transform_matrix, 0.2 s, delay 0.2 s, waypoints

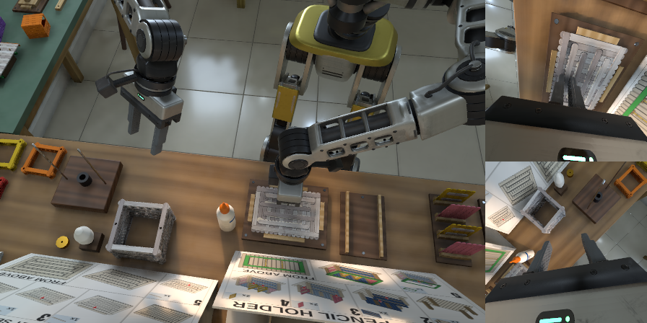R 510 -297 205, 38 -20 -90, -40 -92 4, 58. L 461 -12 31, 0 0 -100, 98 20 0, 9. Base. Camera 809 28 807, -45 -19 -87, -34 94 -3
right matrix: 0.837 -0.397 0.376 0.510 -0.344 -0.917 -0.202 -0.297 0.425 0.040 -0.904 0.205; gripper: 0.058
left matrix: -0.203 0.979 -0.003 0.461 0.979 0.203 -0.001 -0.012 -0.001 -0.003 -1.000 0.031; gripper: 0.009
base: 0.000 0.000 0.000

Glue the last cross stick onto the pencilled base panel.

right matrix: 0.838 -0.396 0.375 0.510 -0.343 -0.917 -0.204 -0.296 0.425 0.042 -0.904 0.205
left matrix: -0.203 0.979 0.001 0.461 0.979 0.203 -0.004 -0.012 -0.004 0.000 -1.000 0.028; gripper: 0.008
